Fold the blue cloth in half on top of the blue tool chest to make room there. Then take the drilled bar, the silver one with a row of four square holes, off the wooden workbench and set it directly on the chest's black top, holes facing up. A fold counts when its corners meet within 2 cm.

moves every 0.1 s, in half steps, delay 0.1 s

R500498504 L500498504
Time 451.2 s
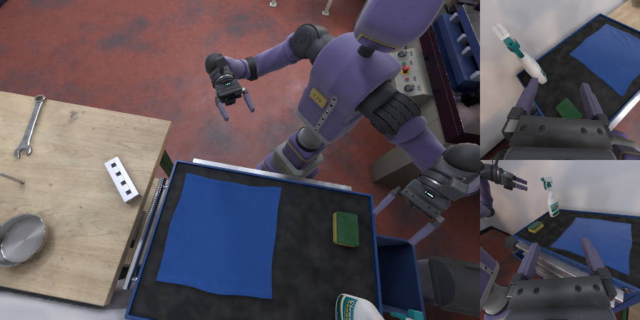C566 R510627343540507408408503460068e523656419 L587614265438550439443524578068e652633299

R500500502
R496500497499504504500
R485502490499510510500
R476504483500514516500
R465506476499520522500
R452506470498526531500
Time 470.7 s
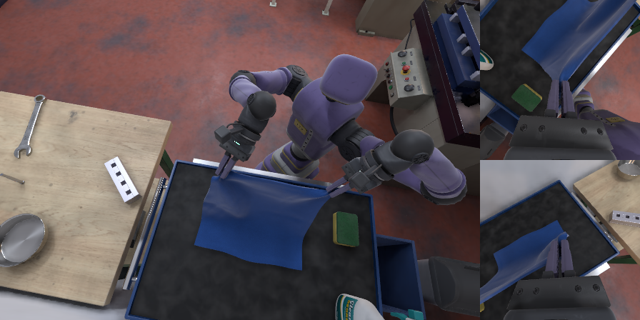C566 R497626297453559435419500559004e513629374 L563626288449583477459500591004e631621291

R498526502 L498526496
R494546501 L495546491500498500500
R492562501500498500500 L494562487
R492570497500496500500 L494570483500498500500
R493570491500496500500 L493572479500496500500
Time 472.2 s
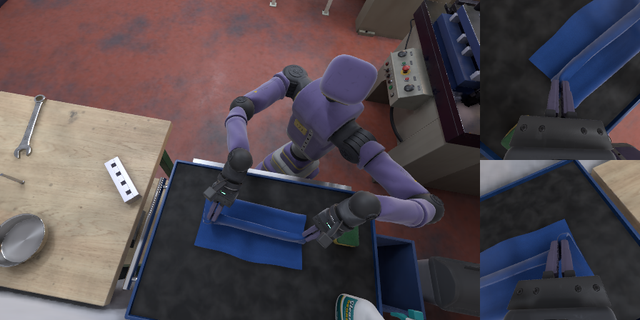C566 R490661277460559430413500549004e514648365 L557662265451582471449500586004e633641283

R496526484 L498524484
R499522490 L499520488
R501516496 L501514494
R502512500 L502510498
hold
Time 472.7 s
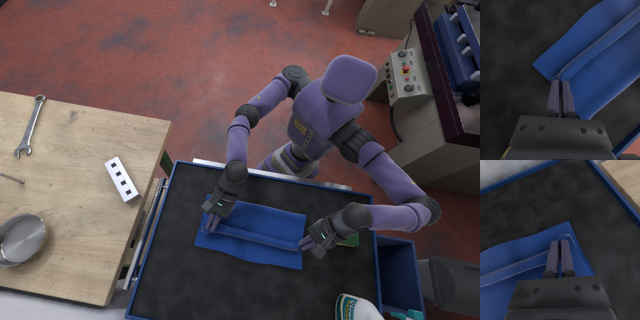C566 R489668271461559429412500548004e518651360 L556669260451582470448500585004e633643282

hold
hold
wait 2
R501498508
hold
hold
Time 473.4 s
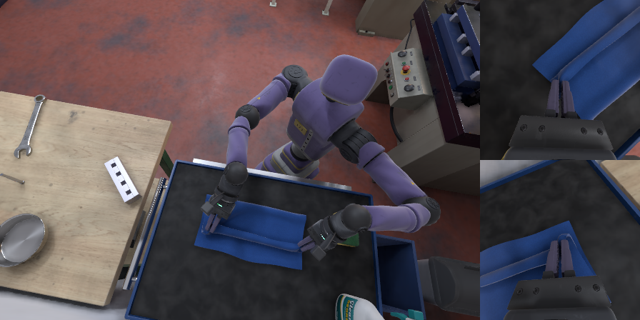C566 R489669271461559429412500548004e518651360 L556670259451582470448500585004e633643282

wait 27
R503498508498500500530 L502498504500500500530
hold
hold
hold
L502498504
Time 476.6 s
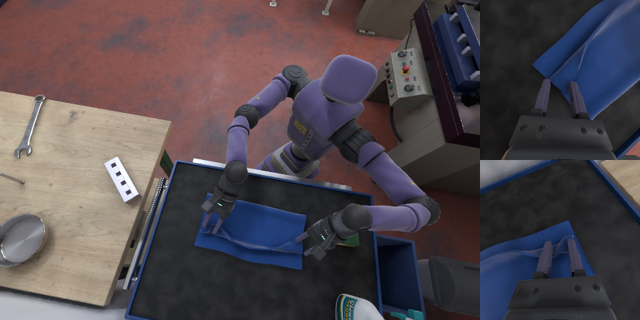C566 R489669272461559429412500548032e517652360 L556670259451582470448500585034e633643282

hold
hold
hold
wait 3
R503490506 L502490502
R503480506 L502478502
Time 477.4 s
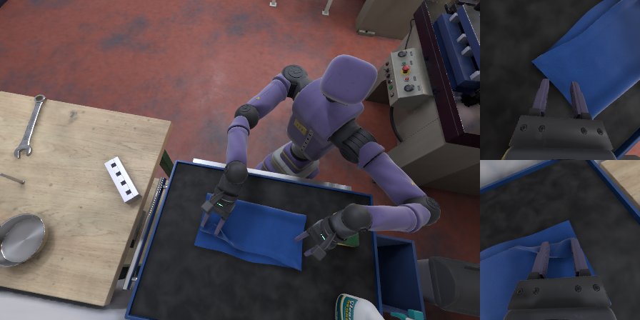C566 R489669272461559429412500548034e517652360 L556670259451582470448500585034e633643282

R503466506 L500466498
R505454505500500500506 L500454496498500500506
R508442513502500500500 L500442498
R511436523502500500512 L502434502500500500511e484466502
R516430534502500498500 L503430506
